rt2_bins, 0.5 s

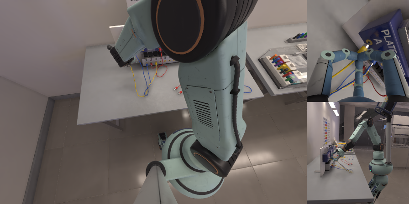R 555 275 163, 70 1 -71, 32 -90 30, 0, tips 0 -8 133, 6 3 130, -6 7 134. Base. Head -9 68. Camera 29 201 661, 37 -6 -93, -16 -99 0

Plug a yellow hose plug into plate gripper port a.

0 116 128 128 128 128 128 255 128 125 131 132 130 132 123 131 133 128 128 128 128 128
